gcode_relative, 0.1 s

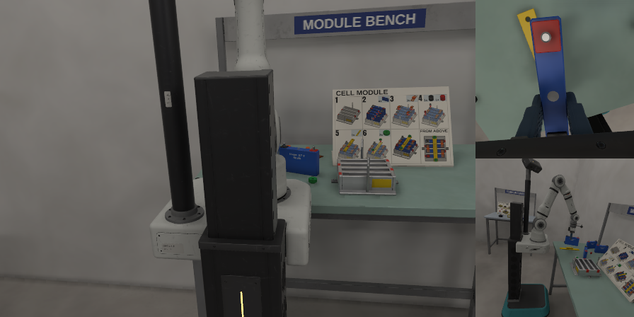R 410 62 144, -1 1 -100, -27 -96 0, 27. Base. Camera -898 -154 532, 93 20 -31, 19 -98 -6

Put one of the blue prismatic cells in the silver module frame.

G91 G1 X-3.2 Y-28.0 Z2.8 A-0.1 B-0.1 C-6.2 S0.0
